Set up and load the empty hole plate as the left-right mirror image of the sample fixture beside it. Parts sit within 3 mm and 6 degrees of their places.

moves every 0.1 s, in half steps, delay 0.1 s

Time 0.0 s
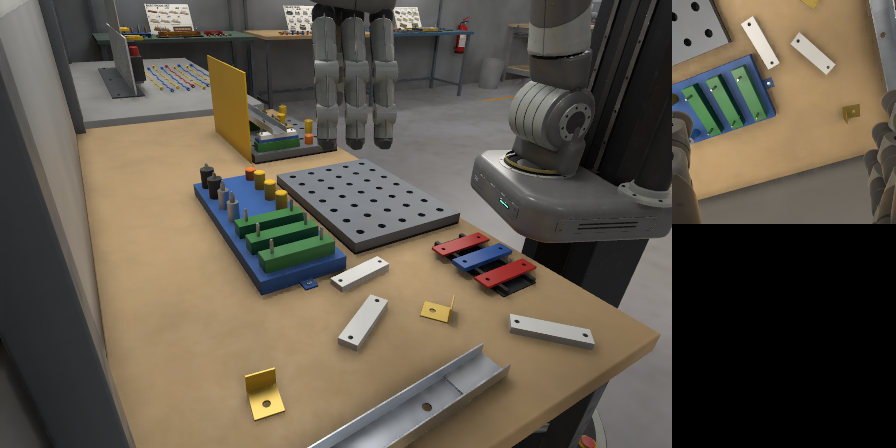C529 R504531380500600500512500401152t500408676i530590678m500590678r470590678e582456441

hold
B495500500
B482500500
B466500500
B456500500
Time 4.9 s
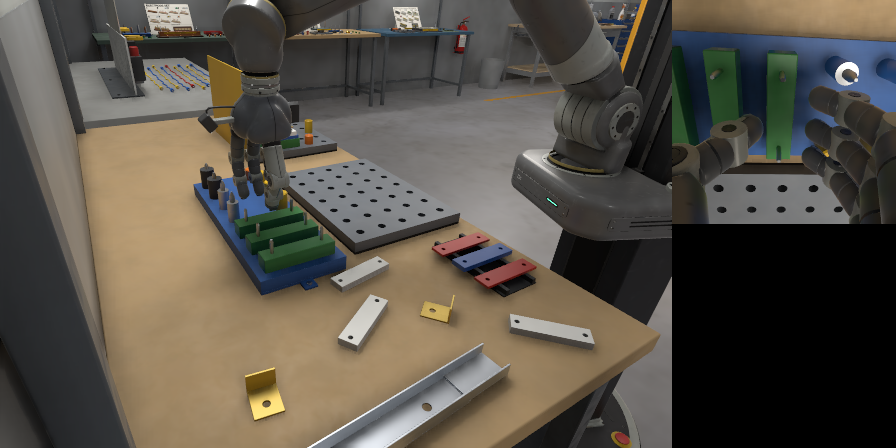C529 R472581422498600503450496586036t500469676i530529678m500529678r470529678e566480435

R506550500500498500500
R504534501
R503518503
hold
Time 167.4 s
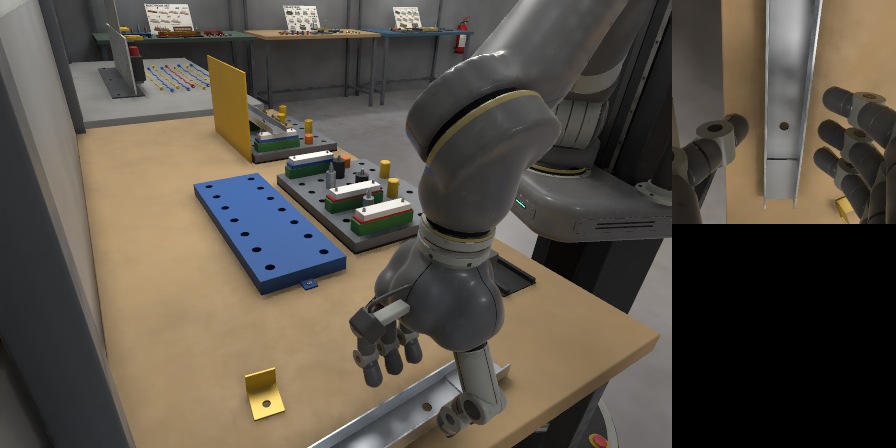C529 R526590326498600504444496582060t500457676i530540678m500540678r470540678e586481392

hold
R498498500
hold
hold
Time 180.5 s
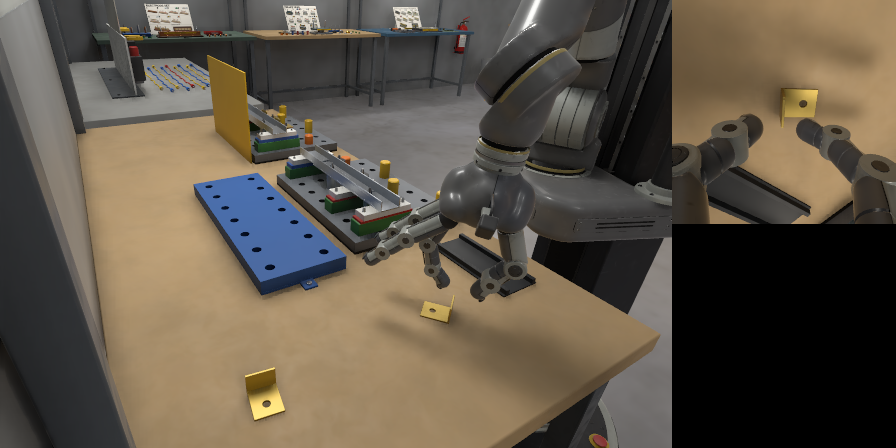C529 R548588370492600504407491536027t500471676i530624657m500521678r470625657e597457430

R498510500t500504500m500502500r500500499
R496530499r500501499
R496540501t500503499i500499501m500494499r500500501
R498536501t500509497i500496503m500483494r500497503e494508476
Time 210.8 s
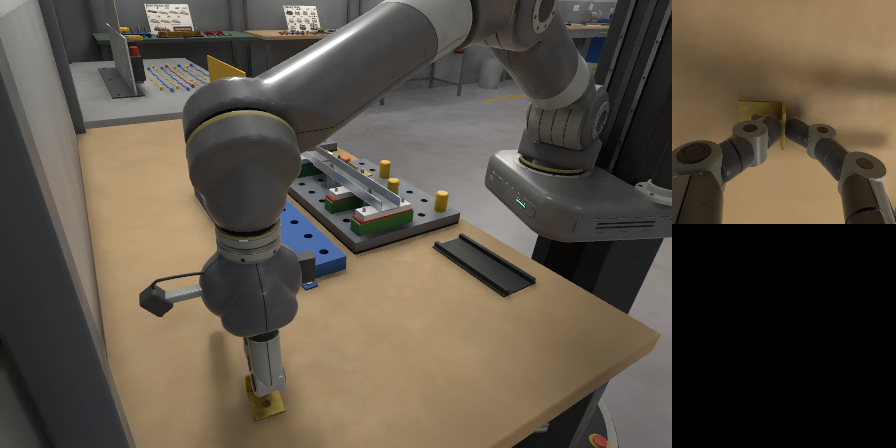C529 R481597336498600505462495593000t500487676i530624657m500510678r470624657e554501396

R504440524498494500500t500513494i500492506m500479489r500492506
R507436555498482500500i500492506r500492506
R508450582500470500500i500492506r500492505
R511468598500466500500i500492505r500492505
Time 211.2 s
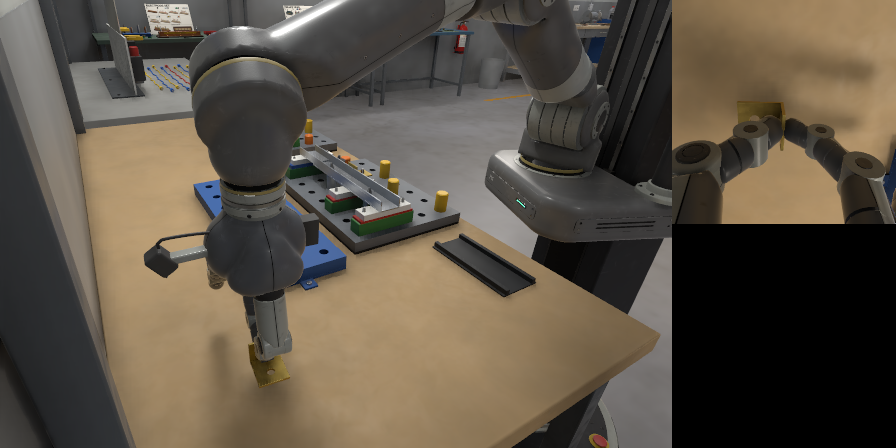C529 R482588340498600504459495591000t500487675i530616664m500508677r470616664e557492402

R513480602502466499500i500492505r500492505
R514486607502466499500i500492505r500492505
R513488611500464500500i500492505r500492505
R515486611500464498500i500493504r500492504
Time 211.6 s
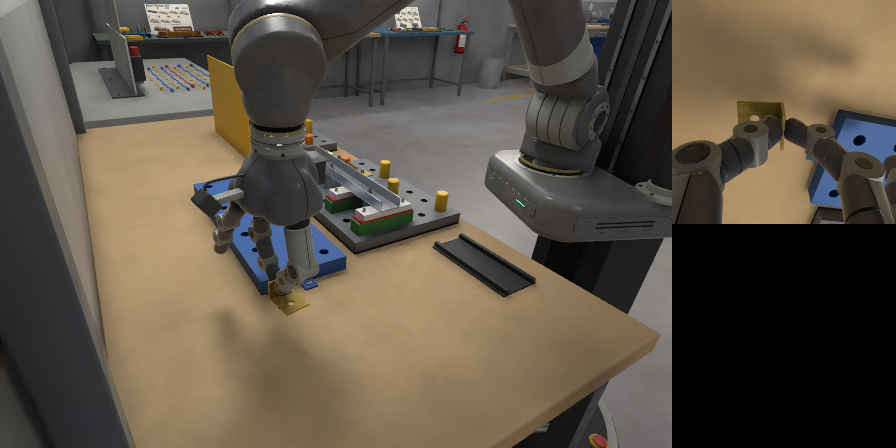C529 R485582365496600504434495575000t500488675i530605671m500508677r470605671e562477417

R514482607502466499500
R513482604502466499500
R513482604500466498500i500498501r500497501
R512484606500466500500
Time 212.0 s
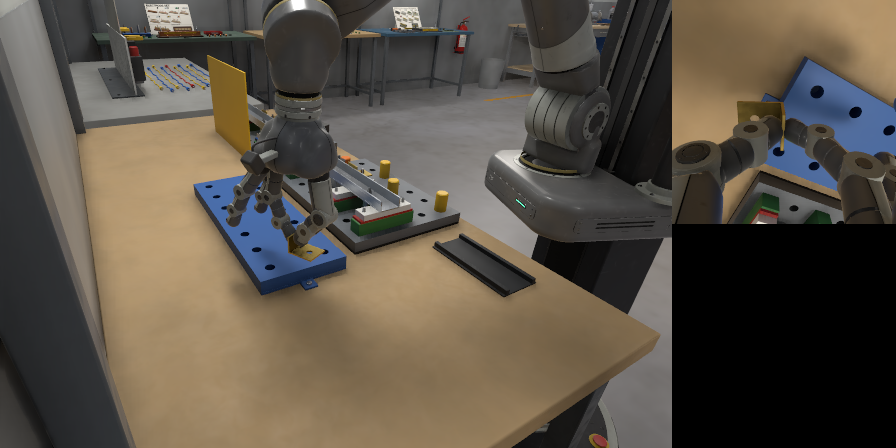C529 R488579386495600503417495556000t500488675i530599675m500508677r470597675e569467431

R514488607502466499500
R514488607502464499500
R512488608500464498500
R511486610500466498500
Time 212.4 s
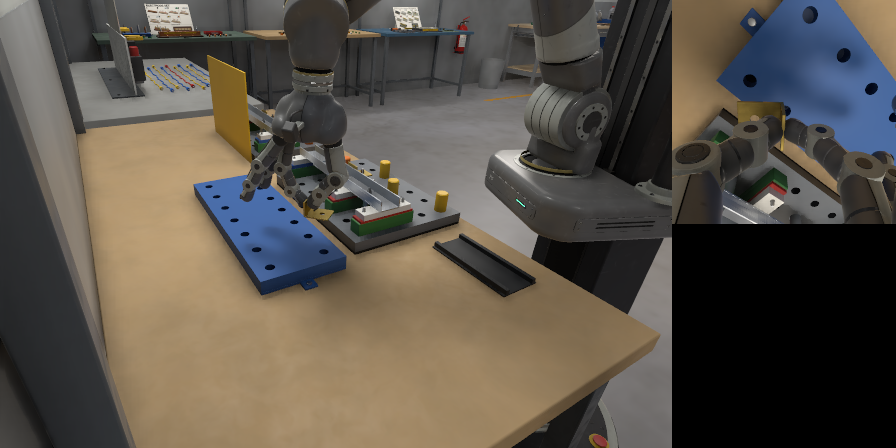C529 R492575413495600501404495528000t500488675i530598676m500508677r470595676e577460443

R512486608502466499500
R512484606502464500500
R514484607500464500500
R514486607500466498500
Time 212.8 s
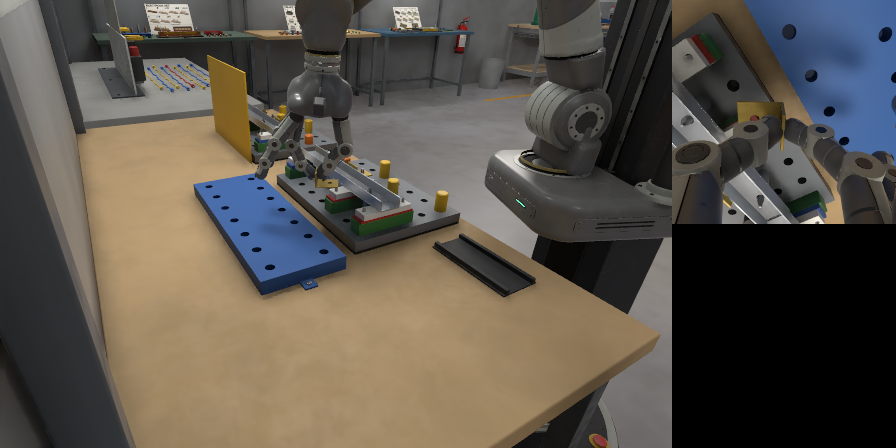C529 R494572438494600500400494500000t500488675i530598676m500508677r470595676e584457451

R513488604502466499500
R511488604502464499500
R513486604500464500500
R512490606500466500500
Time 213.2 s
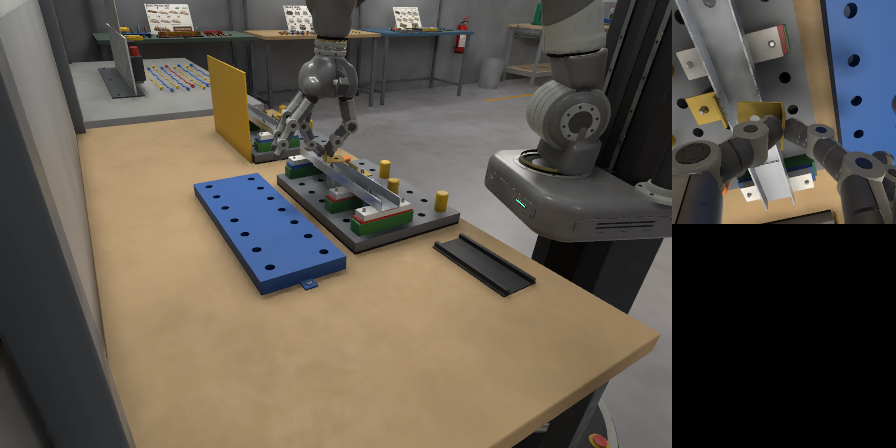C529 R497569461495600499404495473000t500488675i530598676m500508677r470595676e588456457

R513498602502468499500
R510520577502476499500
R506540543500488500500
R502530517
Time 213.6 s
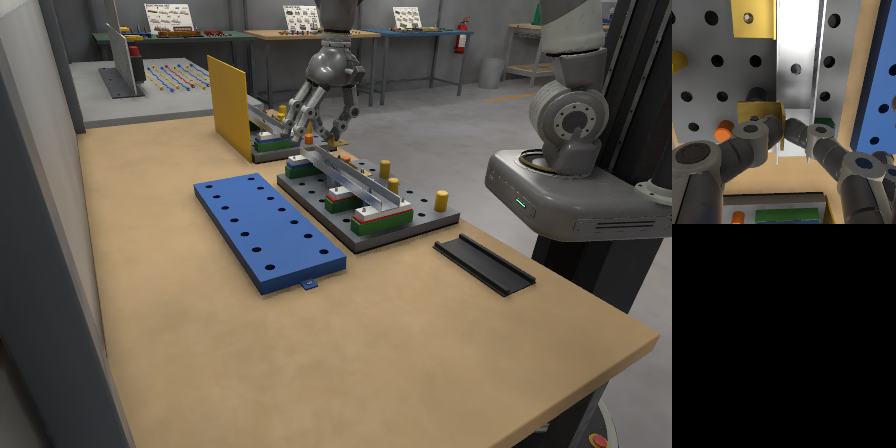C529 R500570483496600497413495451000t500488675i530598676m500508677r470595676e588456461

R501508504502500500500
R500498500
hold
hold
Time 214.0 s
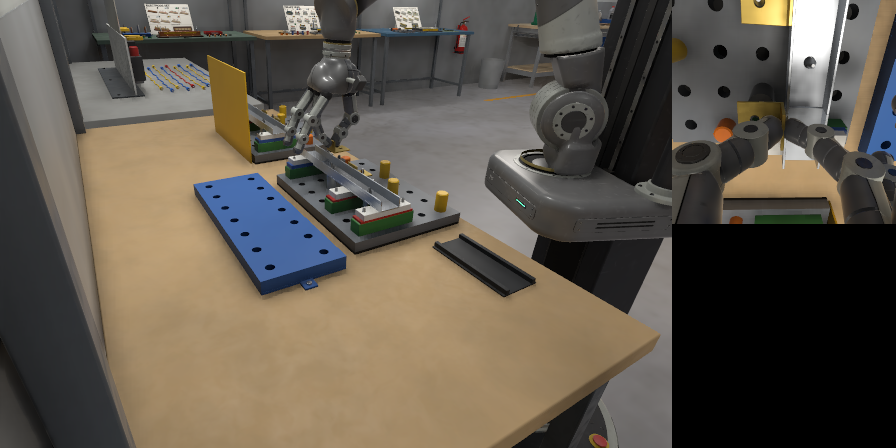C529 R500574485495600497414495450000t500488675i530598676m500508677r470595676e586457462

R500500498498500501500
R500502498497502505500
R500504500497502505500
R500506500
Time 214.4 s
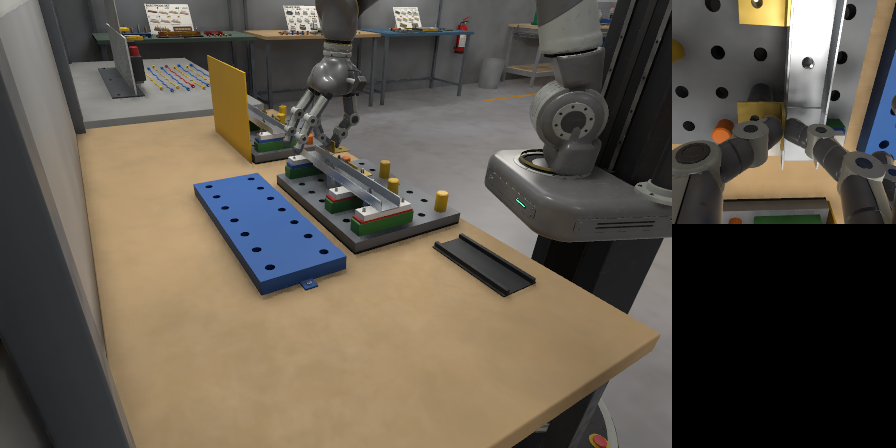C529 R500574485494600496413492450000t500488675i530598676m500508677r470595676e587456462

R499510498
R499510498
R500510498
R500510500
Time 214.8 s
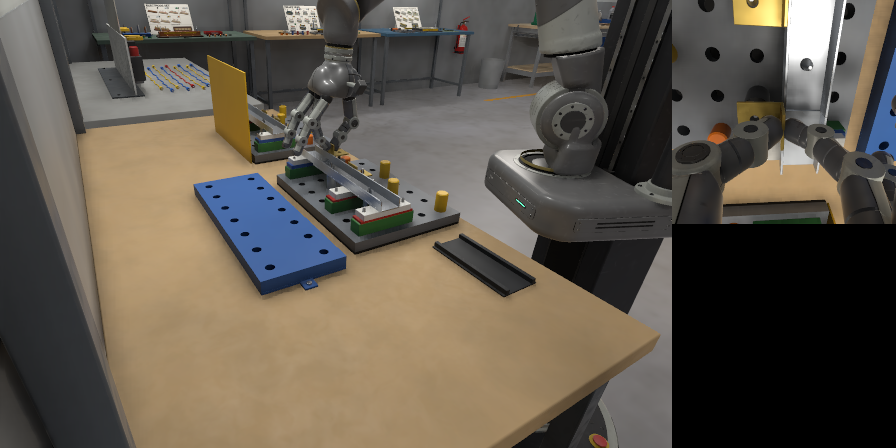C529 R500576484493600495413491451000t500487675i530598676m500508677r470595676e586457463

R498506500
hold
hold
hold
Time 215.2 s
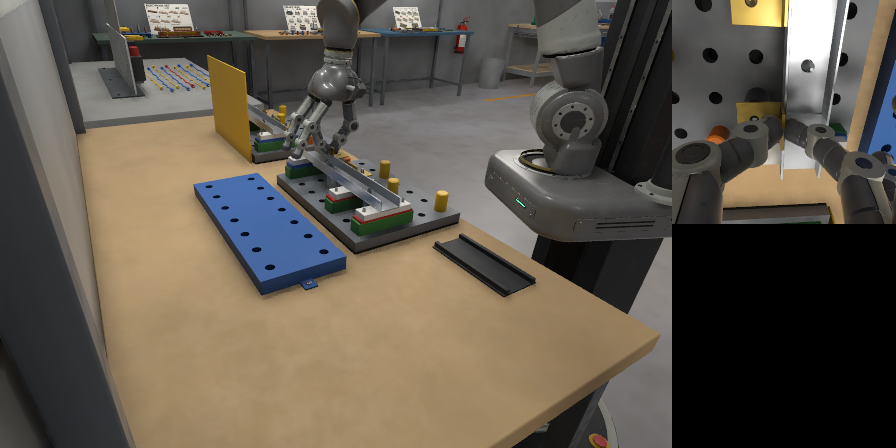C529 R500577484493600495413491451000t500487675i530598676m500508677r470595676e585457463

hold
R500502500
R500504500
R500504500
hold
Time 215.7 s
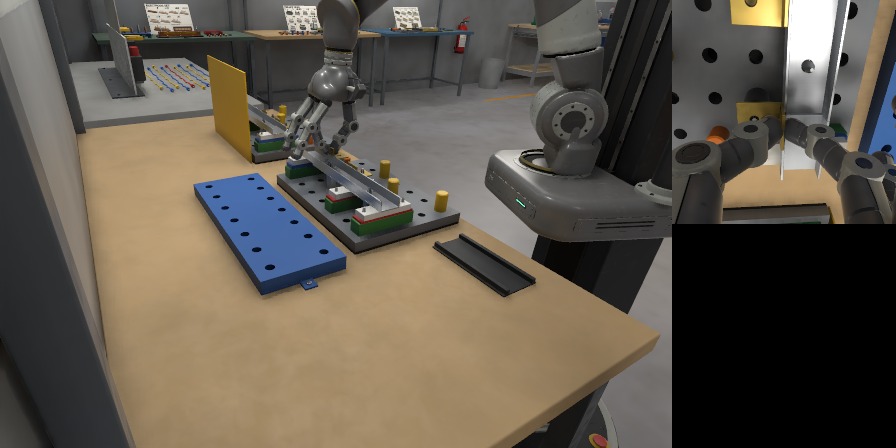C529 R500578484493600495413491451000t500487675i530598676m500508677r470595676e585457463

hold
hold
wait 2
R502500499
hold
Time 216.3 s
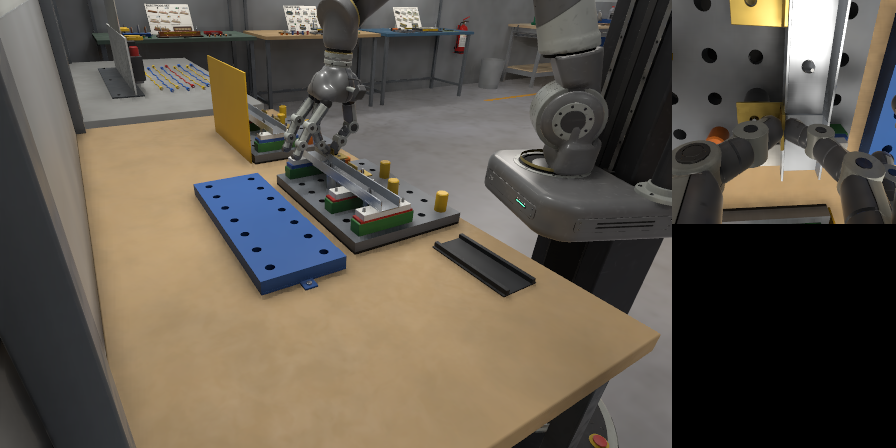C529 R500578484493600495413491451000t500487675i530598676m500508677r470595676e585457463

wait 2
Rt500507497m500490496
Rt500501500m500499500
Rt500498500m500501500
Rt500497500m500502500
Rt500496499m500503499
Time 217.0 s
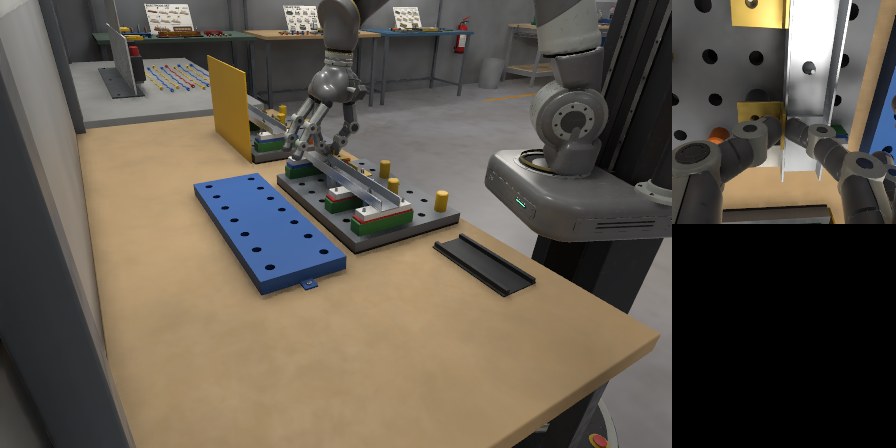C529 R500578484493600495413491451000t500486676i530598676m500510678r470595676e585457463

Rt500492500i500508496m500510500r500509496
Ri500516491m500511500r500519490
Ri500516490r500520488
Ri500511492m500503500r500516489
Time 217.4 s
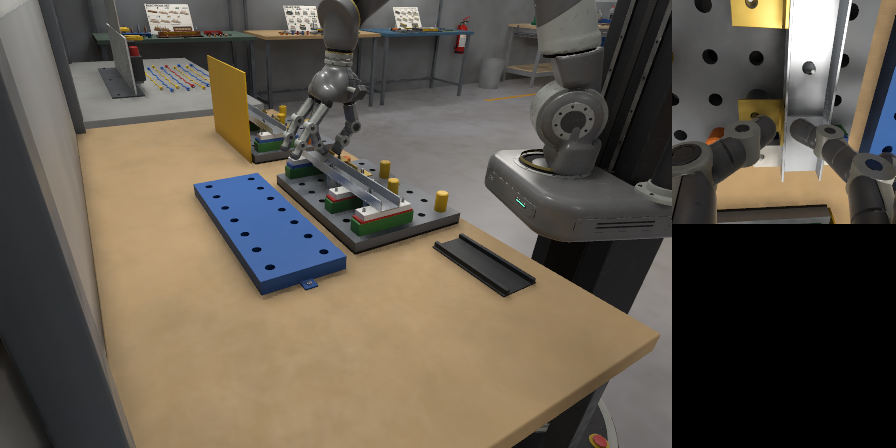C529 R500578484493600495413491451015t500480675i530605672m500518678r470604672e585457463

Ri500505496m500501500r500512491
R500482500i500507495r500509493
R498452500
R506426491i500505496r500502498
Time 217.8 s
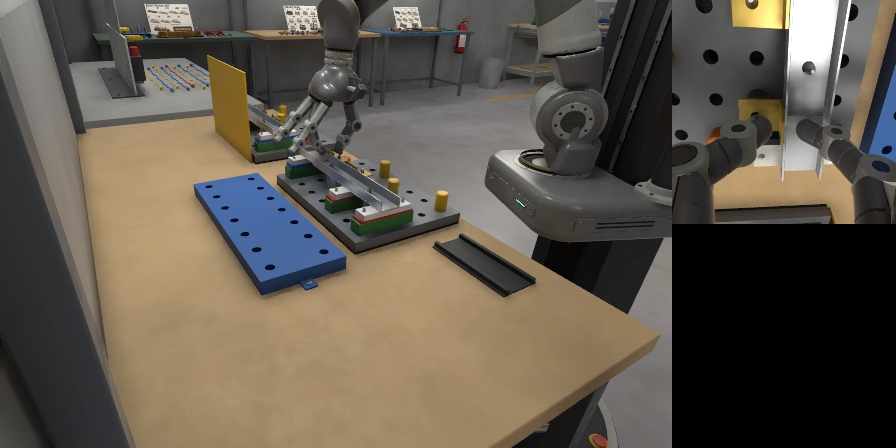C529 R500577484493600495413491451020t500477676i530614666m500521678r470623659e586457463

R523414475i500507494
R538424454i500507494
R552448435i500505495r500503497
R559466422
